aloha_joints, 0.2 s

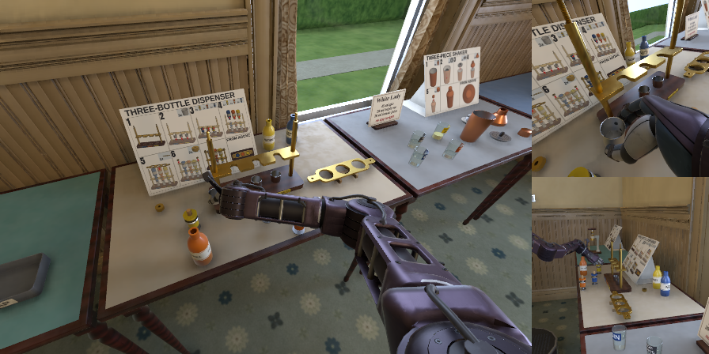R joints 54 34 -70 99 16 -71 142, 603 -79 109, 50 54 -67, 56 -79 -22, 29, tips 13 17 104, 20 59 105, 5 58 105, -8 34 50, -18 34 45. Torso joints 649. Base. Head -23 43. Camera 127 -34 616, 67 -28 -68, -39 -92 0
[0.936, 0.589, -1.228, 1.719, 0.284, -1.243, 2.470, 0.36, 0.013, 0.017, 0.104, 0.020, 0.059, 0.105, 0.005, 0.058, 0.105, -0.008, 0.034, 0.050, -0.018, 0.034, 0.045, 0.649, 0.000, 0.000, 0.000, -0.398, 0.752]

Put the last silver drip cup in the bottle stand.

[0.931, 0.566, -1.244, 1.567, 0.200, -1.257, 2.480, 0.18, 0.013, 0.023, 0.104, 0.019, 0.056, 0.105, 0.005, 0.057, 0.104, -0.008, 0.034, 0.050, -0.018, 0.034, 0.045, 0.649, 0.000, 0.000, 0.000, -0.397, 0.752]
